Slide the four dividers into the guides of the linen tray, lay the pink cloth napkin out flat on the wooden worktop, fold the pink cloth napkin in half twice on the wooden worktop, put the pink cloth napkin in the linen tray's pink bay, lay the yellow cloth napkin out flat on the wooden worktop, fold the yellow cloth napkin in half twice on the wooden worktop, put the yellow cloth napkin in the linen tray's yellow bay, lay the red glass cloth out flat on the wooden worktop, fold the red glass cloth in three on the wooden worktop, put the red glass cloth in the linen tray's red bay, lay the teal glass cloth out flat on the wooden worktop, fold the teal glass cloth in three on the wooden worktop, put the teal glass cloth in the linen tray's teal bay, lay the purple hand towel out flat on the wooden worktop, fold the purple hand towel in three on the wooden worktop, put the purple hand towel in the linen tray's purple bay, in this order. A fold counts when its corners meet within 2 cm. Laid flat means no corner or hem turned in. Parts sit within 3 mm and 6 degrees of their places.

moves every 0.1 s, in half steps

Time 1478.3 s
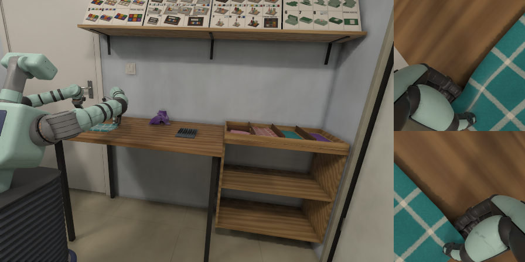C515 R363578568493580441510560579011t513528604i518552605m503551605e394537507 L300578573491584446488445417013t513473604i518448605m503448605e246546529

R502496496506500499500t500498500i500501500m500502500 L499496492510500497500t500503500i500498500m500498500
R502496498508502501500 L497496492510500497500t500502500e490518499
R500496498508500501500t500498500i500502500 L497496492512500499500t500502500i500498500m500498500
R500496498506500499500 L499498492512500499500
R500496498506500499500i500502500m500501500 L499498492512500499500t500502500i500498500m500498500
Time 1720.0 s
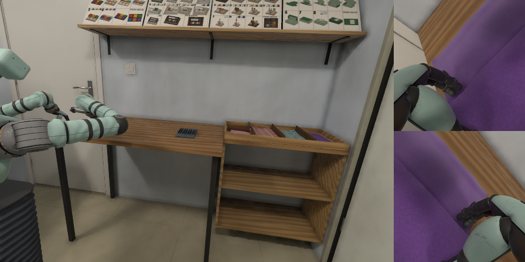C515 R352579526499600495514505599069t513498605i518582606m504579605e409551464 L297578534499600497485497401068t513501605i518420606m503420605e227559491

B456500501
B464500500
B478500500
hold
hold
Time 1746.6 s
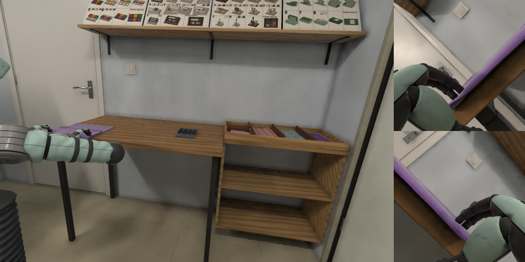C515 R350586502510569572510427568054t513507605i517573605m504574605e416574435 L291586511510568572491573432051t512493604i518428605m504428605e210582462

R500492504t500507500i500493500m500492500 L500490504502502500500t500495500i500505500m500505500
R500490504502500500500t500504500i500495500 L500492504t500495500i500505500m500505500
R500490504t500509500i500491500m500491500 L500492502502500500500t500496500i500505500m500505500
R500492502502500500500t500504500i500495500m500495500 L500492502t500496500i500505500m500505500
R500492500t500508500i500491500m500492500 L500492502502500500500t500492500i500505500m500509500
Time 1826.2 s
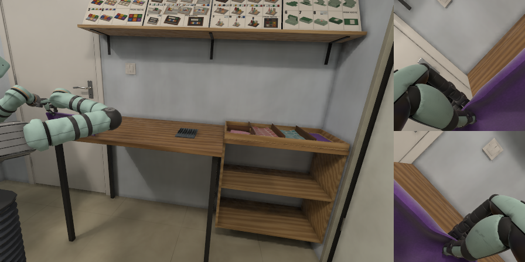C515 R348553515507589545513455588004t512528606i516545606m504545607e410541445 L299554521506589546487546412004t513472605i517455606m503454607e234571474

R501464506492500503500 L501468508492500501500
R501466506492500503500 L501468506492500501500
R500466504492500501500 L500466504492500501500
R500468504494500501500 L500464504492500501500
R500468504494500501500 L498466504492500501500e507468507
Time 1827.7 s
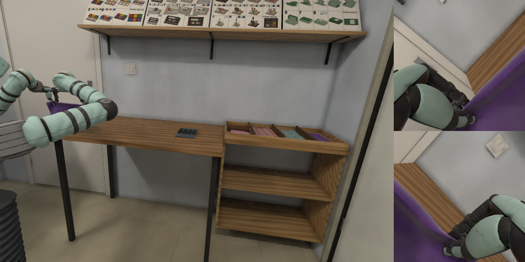C515 R349540518506594534513466593004t512528606i516544606m504544607e405532447 L299541525505594535486535407004t513472605i517455606m503454607e240557478

hold
hold
hold
hold
hold
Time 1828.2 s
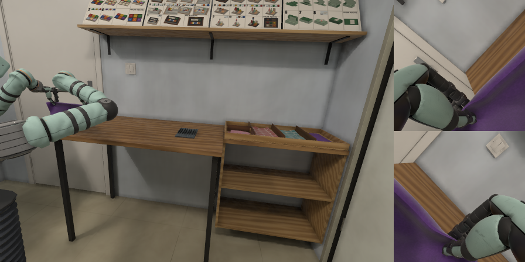C515 R349540518506594534513466593004t512528606i516544606m504544607e405532447 L299541525505594535486535407004t513472605i517455606m503454607e240557478

hold
hold
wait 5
R487494493500504500500 L490492499500504500500
R475490491500508500500 L480488502500508500500
R464486488500512500500 L472488505500512500500
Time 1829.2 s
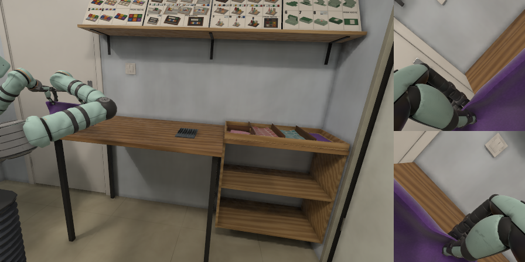C515 R346540517506594534516466593004t512528606i516544606m504544607e403530448 L298540526506594535483535408004t513472605i517455606m503454607e238557478

R458486485500516500500 L467486508498516500500
R456486483500518500500 L465484508498518500500
R455486481500518500500 L465482508500516500500
R455486481500518500500 L465484508502516500500
R455486481500518500500 L465486508500518500500
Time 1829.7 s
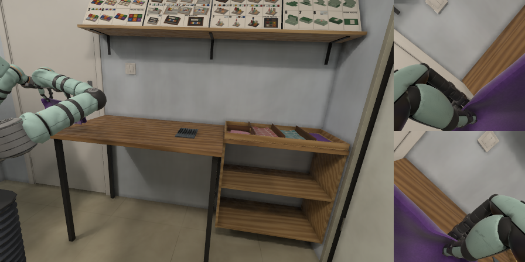C515 R335537513512594532531466589004t512528606i516544606m504544607e390521452 L288536529511594533469535411004t513472606i517455606m503455607e230558476

R453488481500518500500 L463488510500516500500
R454490483500516500500 L463488509500516500500
R454492485500514500500 L466490506500516500500
R454492485500514500500 L468492506500514500500
R454492485500514502500 L468494506500514500500e494512497
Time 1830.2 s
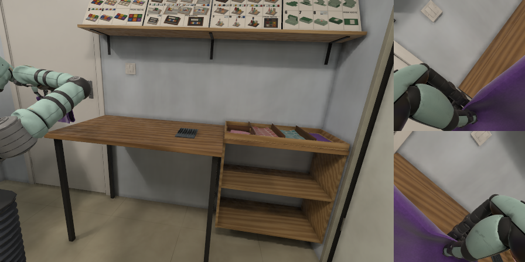C515 R322535509517594530544466583004t511527606i516544606m504545607e374511453 L279534531516594530456534417004t514472606i517455606m503455607e224559474

R454494485500514502500 L464496506500512500500
R454494485500514500500e436470488 L466494506500512500500
R454492485500514500500e434472486 L466492506500514500500
R454492485500514500500 L466494504500514500500
R454496485500512500500 L466496506500514500500
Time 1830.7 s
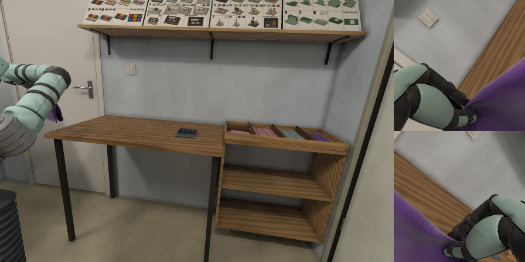C515 R308534506521594527555466576004t511527606i516544606m504545607e356503449 L269534534520594528445535424004t514472606i517455606m503455607e220560473

R454496487500512500500 L469496508500514500500
R459494491500512502500e433494480 L472494505500512502500
R465494490500510502500 L476494503500510502500
R474494489502508500500 L480494502502508500500
R487494492502504500500
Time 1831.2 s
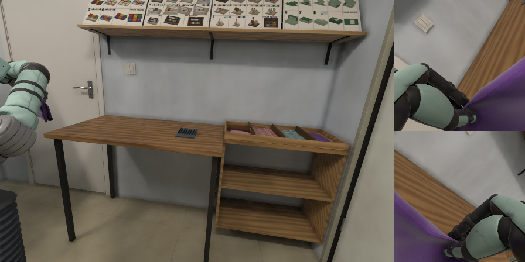C515 R298534504523594525563466570004t510527606i516544606m504545607e340501444 L261534536523594526437535430004t515472606i517455606m503455607e218560472

L500496498
hold
L502496498
hold
hold
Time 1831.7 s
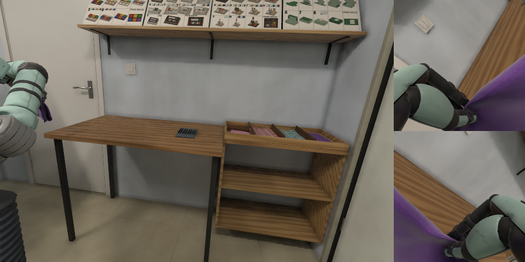C515 R297534504523594525563466570004t510527606i516544606m504545607e340501444 L261534536523594526437535430004t515472606i517455606m503455607e218560472

hold
R503496496 L503494496
hold
L502496496
hold
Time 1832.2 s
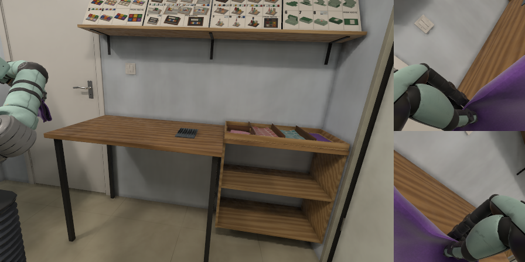C515 R297534504523594525563466570004t510527606i516544606m504545607e340501444 L261533536523594526437535430004t515472606i517455606m503455607e217560472

hold
hold
Le472480487
Le443458475
Le438448469
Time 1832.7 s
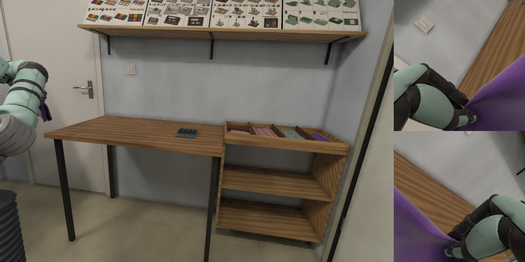C515 R297533504523594525563466570004t510527606i516544606m504545607e340500443 L261533536523594526437535430004t515472606i517455606m503455607e213557470

L504498498e425432461
Le445434464
Le462442470
Le470442471
Le479444474
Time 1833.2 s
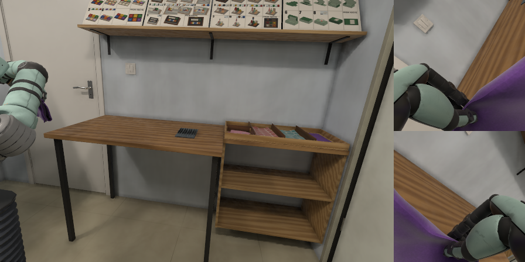C515 R297534504523594525563466570004t510527606i516544606m504545607e340500444 L261534536522594526437534430004t515472606i517455606m503455607e198539460

Le487446477
Le491450479
Re498504502 Le496450480
Le502456486
Le505460487
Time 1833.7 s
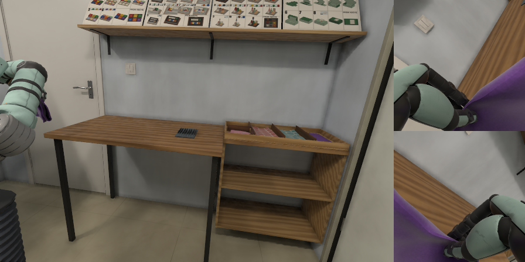C515 R297534503523594525563466570004t510527606i516544606m504545607e340500443 L261534536523594526437535430004t515472606i517455606m503455607e195525453

hold
L500496496e504490500
hold
hold
hold
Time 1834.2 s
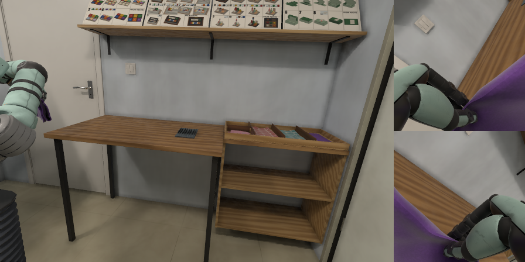C515 R297534504523594525563466570004t510527606i516544606m504545607e340500443 L261534536523594526437535430004t515472606i517455606m503455607e195521451

hold
hold
hold
hold
hold
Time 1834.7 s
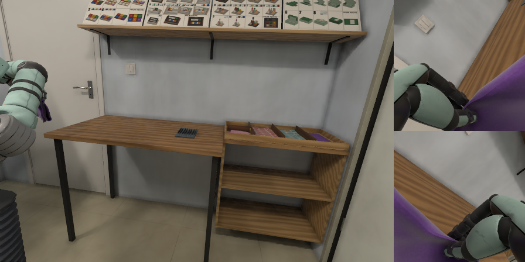C515 R297534504523594525563466570004t510527606i516544606m504545607e340500443 L261534536523594526437535430004t515472606i517455606m503455607e195521451

hold
hold
B500498500
B501494499
B502488498
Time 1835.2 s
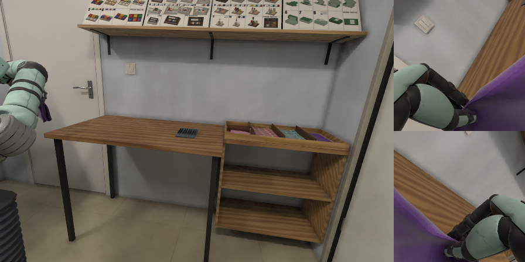C515 R298534504524594525563466570004t510527606i516544606m504545607e341500443 L262534536523594526437535430004t515472606i517455606m503455607e196521452

B503482497
B505476496
B506471495
L504496498 B506466495
B507460494
